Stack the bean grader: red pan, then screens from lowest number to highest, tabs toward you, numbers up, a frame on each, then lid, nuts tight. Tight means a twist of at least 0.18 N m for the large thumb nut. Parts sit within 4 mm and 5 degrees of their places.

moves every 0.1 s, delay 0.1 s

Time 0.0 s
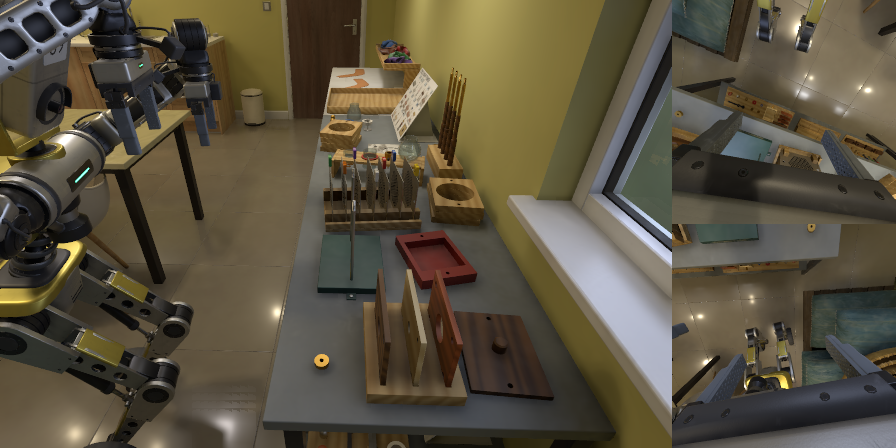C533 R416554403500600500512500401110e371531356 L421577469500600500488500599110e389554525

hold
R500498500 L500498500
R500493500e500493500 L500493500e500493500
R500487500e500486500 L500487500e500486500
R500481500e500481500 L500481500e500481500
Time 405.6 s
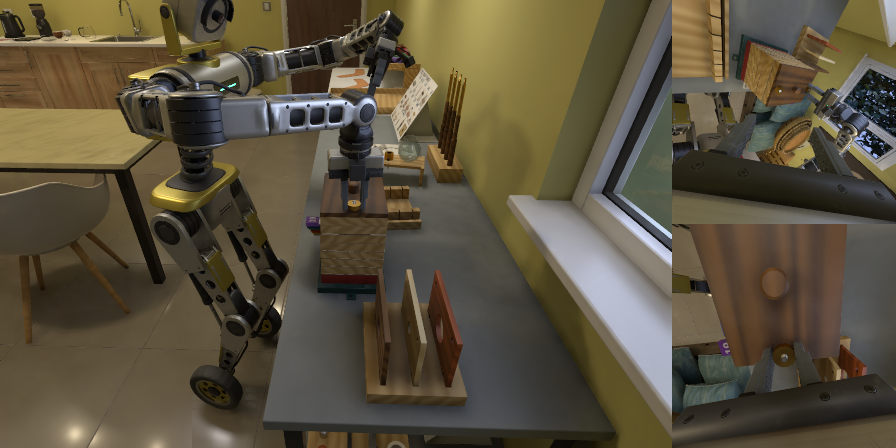C533 R507603428500600501600500503028e444542392 L522561504474568431512431428075e495550595

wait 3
R501499500500499499504
hold
hold
R501499500500521500500
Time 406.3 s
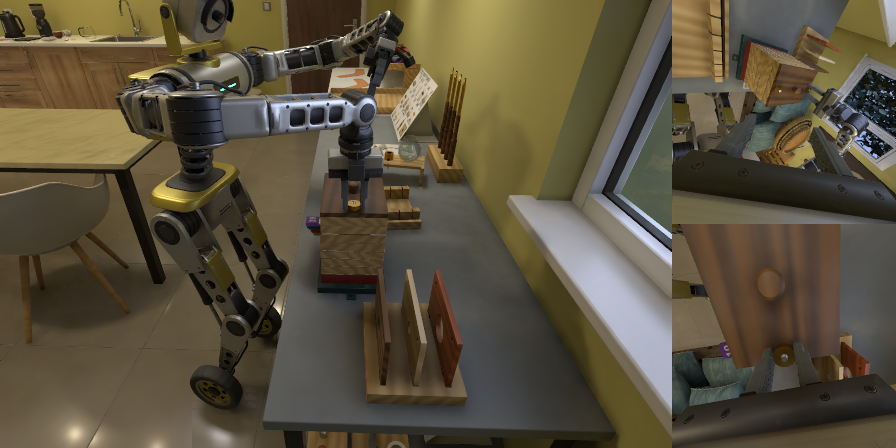C533 R507603428500600501600500501027e444542392 L522561505474568431512431428075e495550595

R501500500500539500500
R501500500500531500504
R500500500500513500504
hold
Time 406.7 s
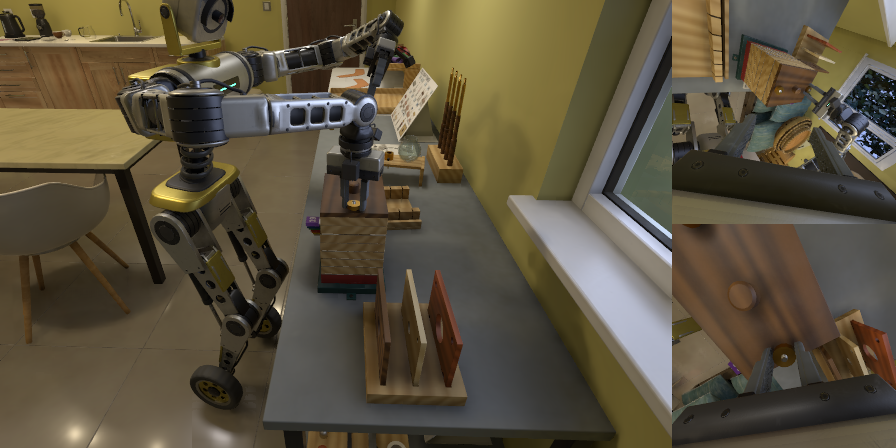C533 R507603428500600501594500465030e444541392 L522561505474568431512431428075e495550595

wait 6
R499500499
hold
hold
R499500498500500500515 L500500499
R499500498500500500511
hold
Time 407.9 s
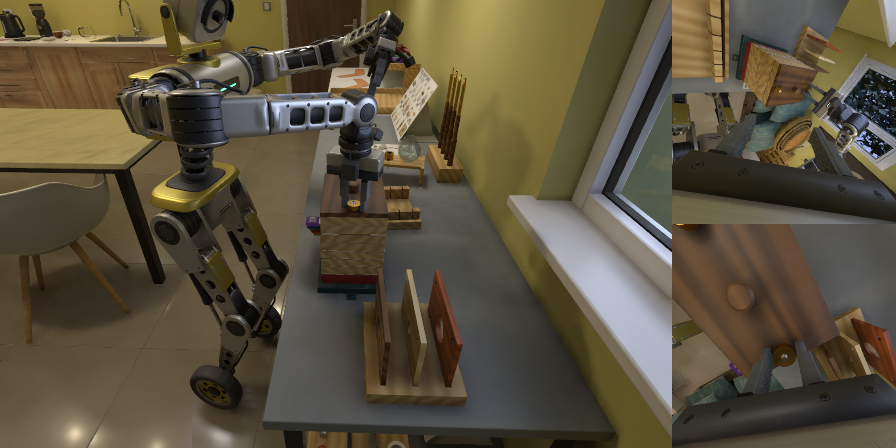C533 R507603428500600501593500464044e444541392 L523561504474567431512431428075e495550595

R501500502 L500500501
hold
hold
hold
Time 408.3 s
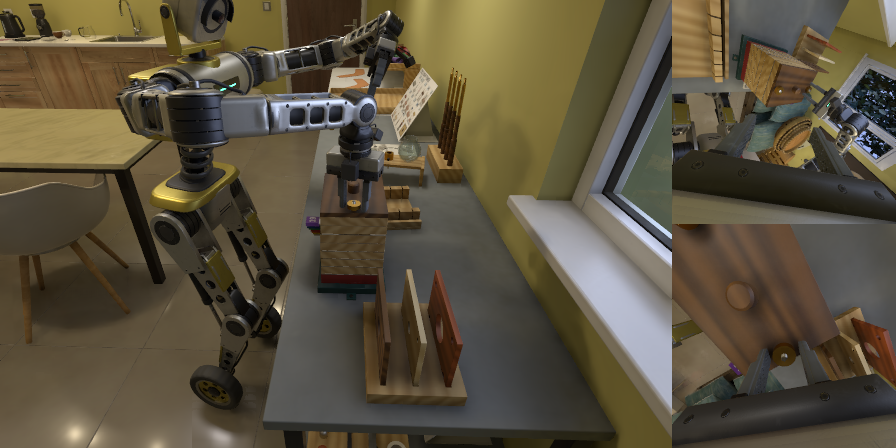C533 R507603428500600501593500464040e444541392 L523561505474568431512431428075e495550595

R499485500
R499469499500500500520
R496459497
R491457494e489479498
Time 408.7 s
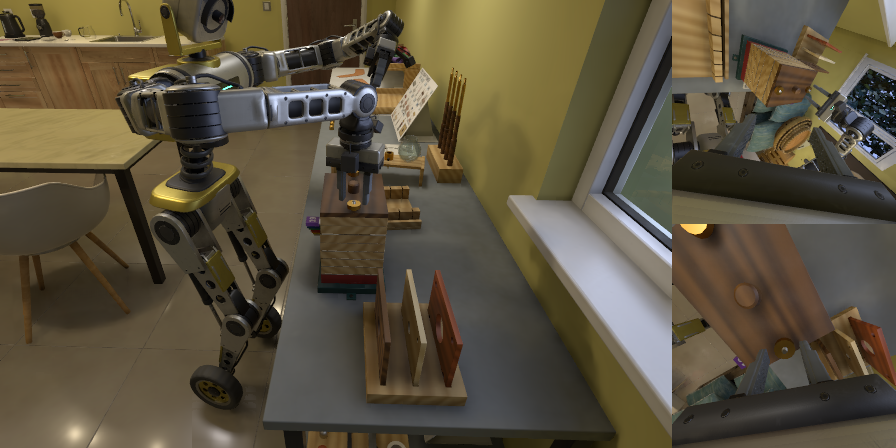C533 R507597428501600501593500463058e443539392 L523561505474568431512431428075e495550595

R481463488
R471472482
R464482477
R462490475
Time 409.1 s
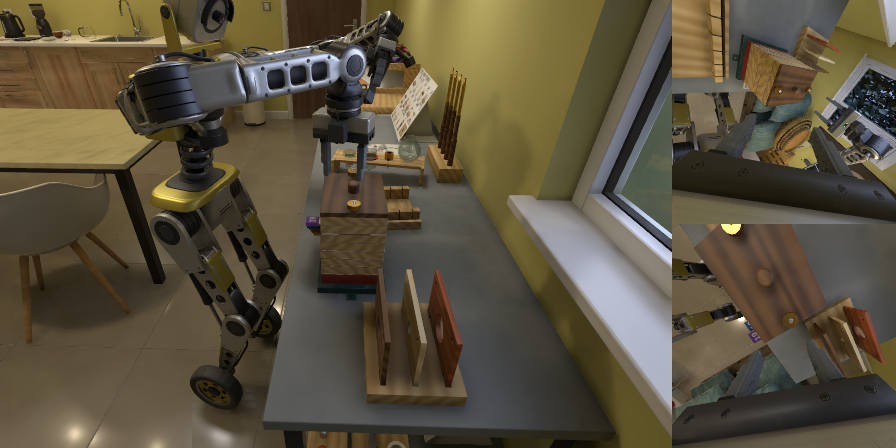C533 R499581423501600501593500464060e435532388 L523561505474567431512431428075e495550595

R462496476
R464499478
R472500483
R480500488
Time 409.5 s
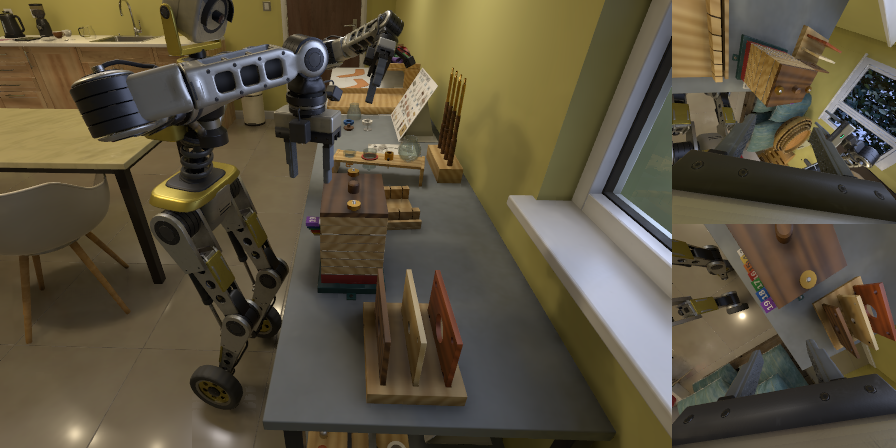C533 R482578413501600501593499463060e418534380 L523561505474567431512431428075e495550595

R490500494
hold
hold
R500501500
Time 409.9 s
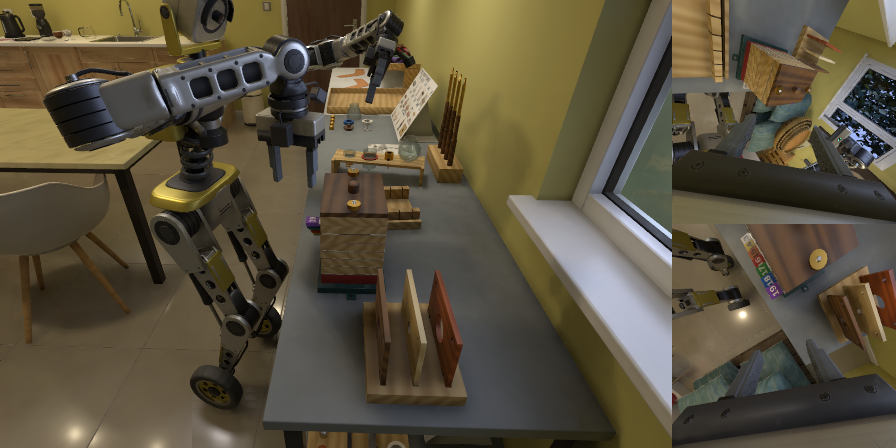C533 R477578410501600501593500464060e413536378 L523561505474568431512431428075e495550595

hold
hold
hold
hold
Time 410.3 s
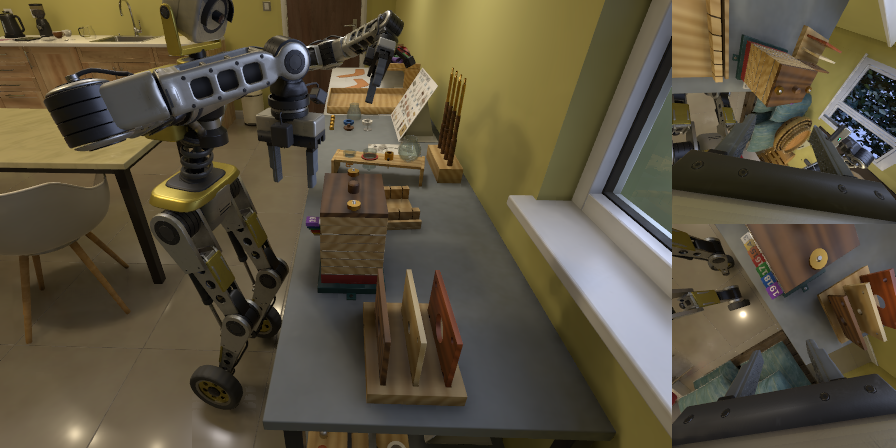C533 R477578410500600501593500464060e413536378 L523561505474568431512431428075e495550595

hold
hold
hold
hold
